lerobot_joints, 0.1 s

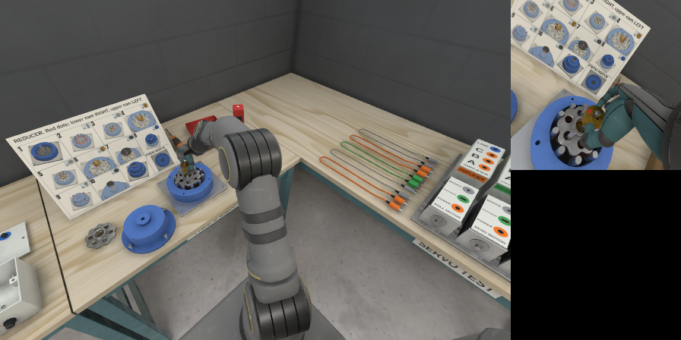R joints 27 31 11 91 33 29 -37, 590 -89 110, 1 25 -97, 100 -6 0, 20, tips 13 16 91, 14 61 92, 5 37 53. Torso joints 515. Base. Camera 1 104 670, 52 -47 -71, -67 -75 0
{"j1.pos": 27.3, "j2.pos": 31.1, "j3.pos": 11.0, "j4.pos": 91.2, "j5.pos": 33.3, "j6.pos": 28.8, "j7.pos": -36.6, "grip.pos": 25, "thumb_x.pos": 13.3, "thumb_y.pos": 16.5, "thumb_z.pos": 90.8, "index_x.pos": 14.1, "index_y.pos": 60.8, "index_z.pos": 91.6, "middle_x.pos": 5.2, "middle_y.pos": 37.5, "middle_z.pos": 52.8, "t1.pos": 515.4, "forward.pos": 0.0, "left.pos": 0.0, "turn_left.pos": 0.0}

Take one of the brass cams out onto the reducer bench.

{"j1.pos": 25.3, "j2.pos": 27.7, "j3.pos": 8.7, "j4.pos": 88.5, "j5.pos": 30.6, "j6.pos": 34.2, "j7.pos": -31.7, "grip.pos": 6, "thumb_x.pos": 14.1, "thumb_y.pos": 27.1, "thumb_z.pos": 87.4, "index_x.pos": 15.9, "index_y.pos": 48.7, "index_z.pos": 87.3, "middle_x.pos": 5.2, "middle_y.pos": 37.5, "middle_z.pos": 52.6, "t1.pos": 515.4, "forward.pos": -0.2, "left.pos": 0.2, "turn_left.pos": 0.0}
